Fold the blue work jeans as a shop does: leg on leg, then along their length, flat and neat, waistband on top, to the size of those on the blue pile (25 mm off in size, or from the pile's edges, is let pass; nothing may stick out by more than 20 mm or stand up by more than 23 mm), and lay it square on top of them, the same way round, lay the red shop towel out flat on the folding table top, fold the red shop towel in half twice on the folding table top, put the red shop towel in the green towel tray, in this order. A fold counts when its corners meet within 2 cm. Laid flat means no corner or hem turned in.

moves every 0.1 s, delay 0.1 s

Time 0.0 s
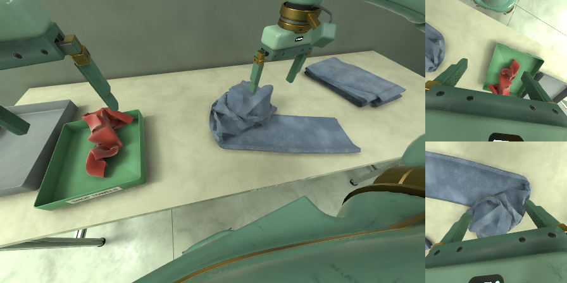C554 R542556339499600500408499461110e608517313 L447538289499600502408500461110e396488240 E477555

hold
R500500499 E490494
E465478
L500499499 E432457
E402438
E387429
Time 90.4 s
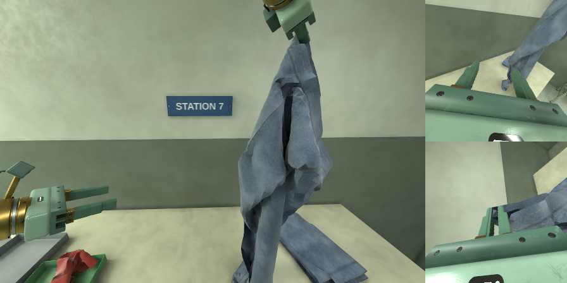C516 R556465352569535564511581443010e561479269 L438560325565527571574501432066e366532225 E497517

R500478499500500500500e498480500 L500479500e500480501
R500479499e499480499 L500480499e500481500
R500478499e499479499 L500479499e500481500
R500479498e500479499 L500480499e500481500
R500478498e499480499 L500480499e500480500
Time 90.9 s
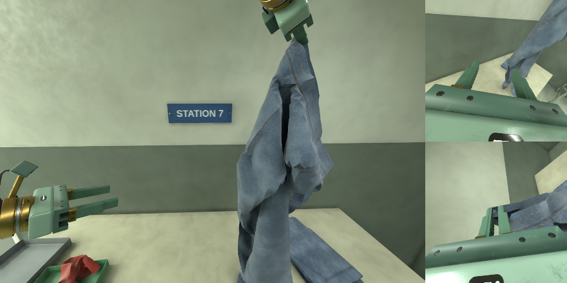C516 R556466353569535563511581443010e561479270 L438561327565527571574501433066e366532227 E497517

R500478499e499480500 L500479499e500481500
R500478499e499480500 L500480499e500481500
R499480499e500479499 L500481499e500482501
R500483499e502478499 L500484499e499483501
R500487499e502482499 L500488499e499487501
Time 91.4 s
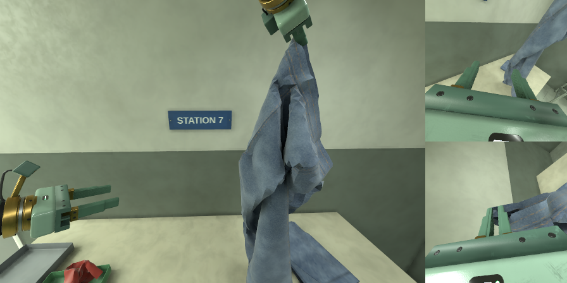C516 R555466354569535563511581443010e561479270 L438561327565527571574501433066e366533227 E497517

R500490499 L500491499
R500494499e499495500 Le500497500
hold
hold
L500499499
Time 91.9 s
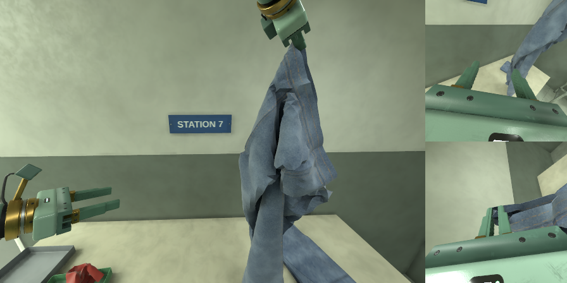C516 R556468355569535563511581443010e561480270 L438563327565527571574501433066e365536227 E497517

R500497498
hold
hold
hold
E491503
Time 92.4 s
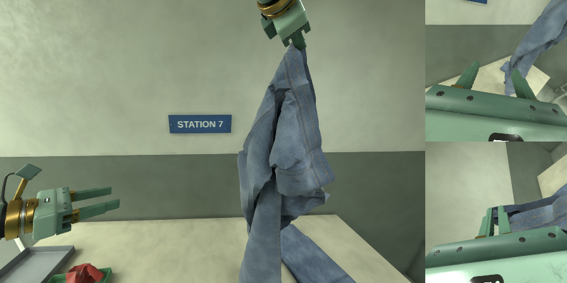C516 R556467354569535563511581443010e561480270 L438562327565527571574501433066e365535227 E497517

E475508
E463513
E466511
hold
hold
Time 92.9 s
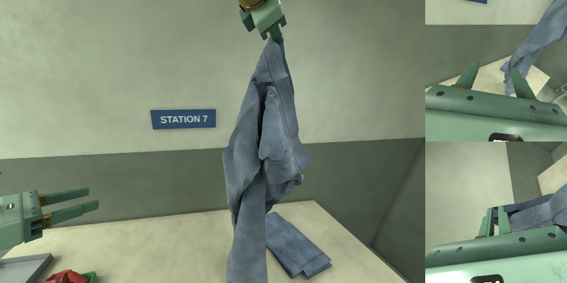C519 R538466360560535572519581445010e555479278 L425561318555527579582501443066e367534210 E490520

hold
hold
hold
hold
hold
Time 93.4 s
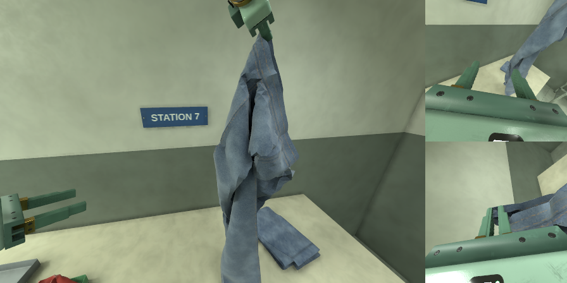C519 R536466361558535573520581445010e554479279 L423561317553527580583501444066e367534207 E488520

hold
hold
hold
hold
hold
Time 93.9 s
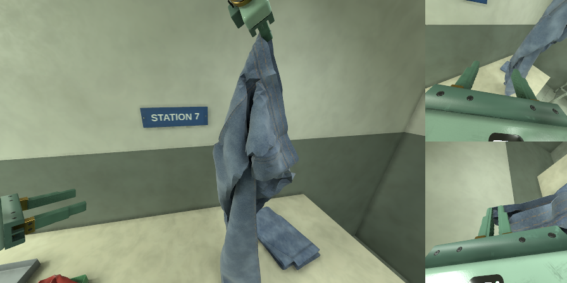C519 R536466361558535573520581445010e554479279 L423561317553527580583501444066e367534207 E488520

hold
hold
hold
hold
hold
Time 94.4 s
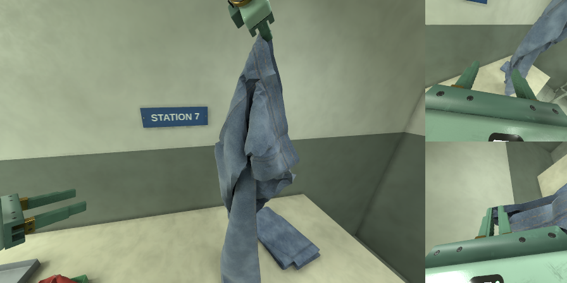C519 R536466361558535573520581445010e554479279 L423561317553527580583501444066e367534207 E488520

hold
hold
hold
hold
hold
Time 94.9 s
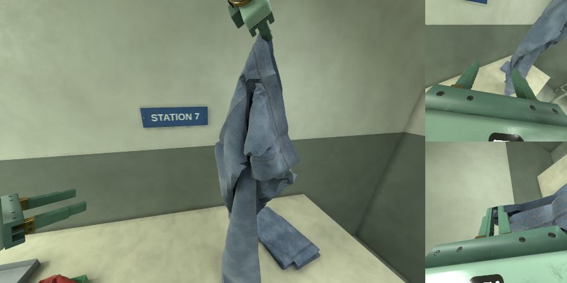C519 R536466361558535573520581445010e554479279 L423561317553527580583501444066e367534207 E488520

hold
hold
hold
hold
hold
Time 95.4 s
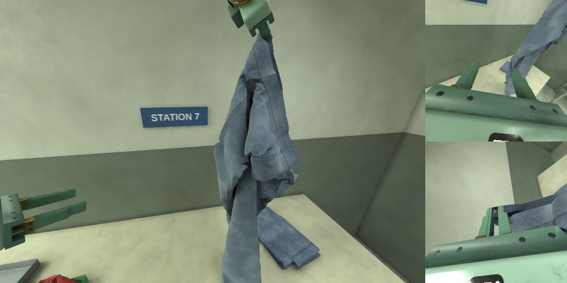C519 R536466361558535573520581445010e554479279 L423561317553527580583501444066e367534207 E488520

hold
hold
hold
hold
hold
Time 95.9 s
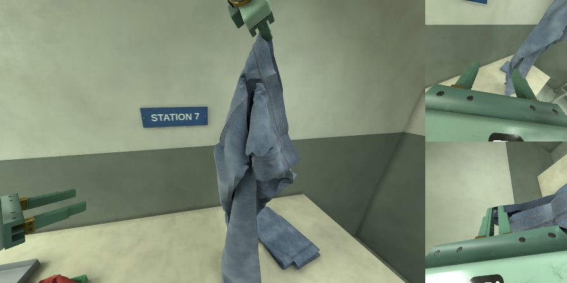C519 R536466361558535573520581445010e554479279 L423561317553527580583501444066e367534207 E488520

hold
hold
hold
hold
hold
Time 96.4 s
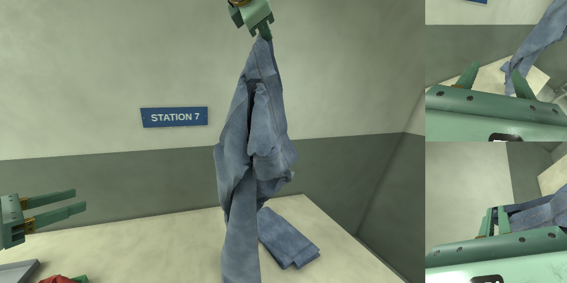C519 R536466361558535573520581445010e554479279 L423561317553527580583501444066e367534207 E488520

hold
hold
hold
hold
hold
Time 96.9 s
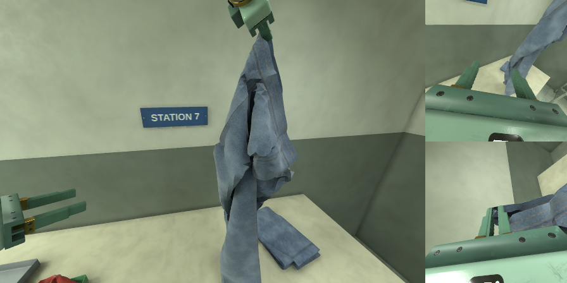C519 R536466361558535573520581445010e554479279 L423561317553527580583501444066e367534207 E488520

hold
hold
hold
hold
hold
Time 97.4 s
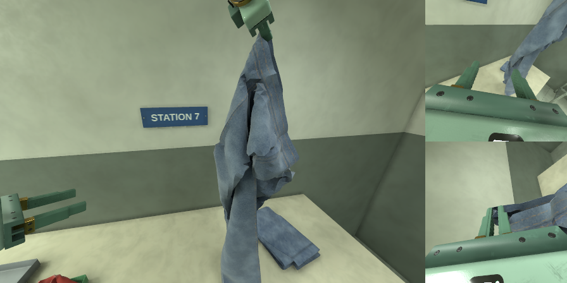C519 R536466361558535573520581445010e554479279 L423561317553527580583501444066e367534207 E488520

hold
hold
hold
hold
hold
